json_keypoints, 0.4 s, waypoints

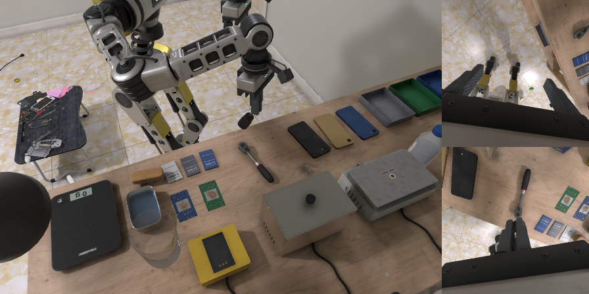R 541 -274 194, 10 -6 -99, -15 -99 4, 6. L 399 -58 246, 0 0 -100, 0 -100 0, 110. Camera 685 -815 732, -26 56 -78, 92 39 -3
{"right": {"points": [528.9, -267.1, 312.9, 542.5, -261.5, 193.1, 538.8, -286.8, 194.3]}, "left": {"points": [399.2, -57.7, 366.0, 399.4, -122.8, 246.0, 399.2, 7.2, 245.9]}}

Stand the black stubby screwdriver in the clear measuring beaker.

{"right": {"points": [479.2, -394.4, 335.5, 511.4, -404.2, 219.6, 500.9, -427.4, 221.5]}, "left": {"points": [399.5, -58.2, 365.8, 399.7, -123.3, 245.9, 399.5, 6.7, 245.8]}}
